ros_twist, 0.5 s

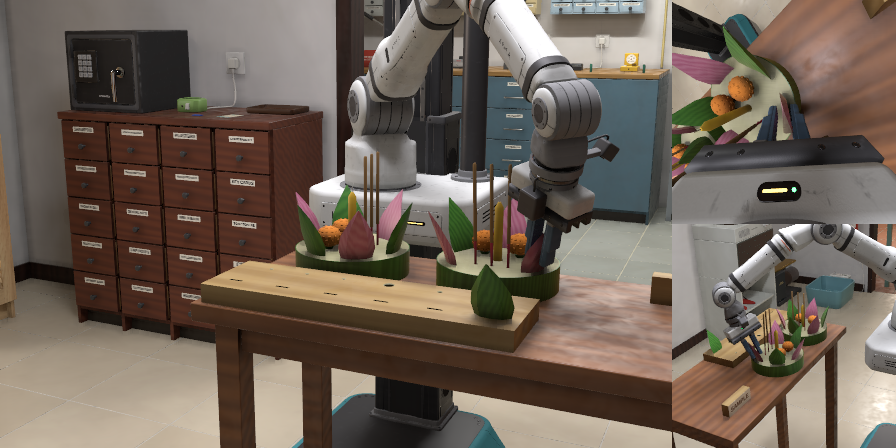R 460 416 70, -32 -18 -93, 45 83 -32, 18. Base. Camera 1622 672 388, -87 -43 -23, -44 90 -1

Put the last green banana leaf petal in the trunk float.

twist: {linear: {x: 0.031, y: 0.017, z: 0.078}, angular: {x: 0.00, y: 0.00, z: 0.00}}
gripper: {position: 0.018}
cmd_vel: {linear: {x: 0.000, y: 0.000}, angular: {z: 0.000}}
